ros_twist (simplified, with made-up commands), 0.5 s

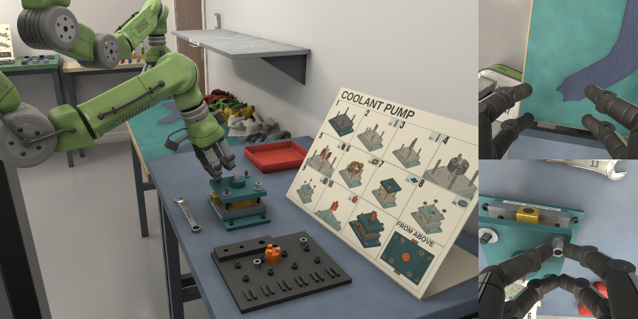R 448 -20 95, 34 15 -93, -40 92 0, 8, tips 19 -12 146, 18 12 146, -18 6 144, -18 -6 144. L 295 561 170, 0 0 -100, 92 39 0, 55, tips 19 35 146, 18 -36 146, -18 -35 147, -18 35 146. Base. Camera 369 -899 481, 13 92 -38, 99 -14 -1

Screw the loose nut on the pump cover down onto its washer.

right_twist: {linear: {x: -0.005, y: -0.029, z: 0.000}, angular: {x: -0.01, y: 0.00, z: -2.09}}
right_gripper: {position: 0.000}
right_thumb: {thumb_x: 0.000, thumb_y: -0.002, thumb_z: 0.000}
right_index: {index_x: 0.000, index_y: 0.004, index_z: 0.003}
right_middle: {middle_x: 0.000, middle_y: 0.002, middle_z: 0.001}
right_ring: {ring_x: 0.000, ring_y: -0.002, ring_z: 0.000}
left_twist: {linear: {x: 0.000, y: 0.000, z: 0.000}, angular: {x: 0.00, y: 0.00, z: 0.00}}
left_gripper: {position: 0.055}
left_thumb: {thumb_x: 0.000, thumb_y: 0.000, thumb_z: 0.000}
left_index: {index_x: 0.000, index_y: 0.000, index_z: 0.000}
left_middle: {middle_x: 0.000, middle_y: 0.000, middle_z: 0.000}
left_ring: {ring_x: 0.000, ring_y: 0.000, ring_z: 0.000}
cmd_vel: {linear: {x: 0.000, y: 0.000}, angular: {z: 0.000}}
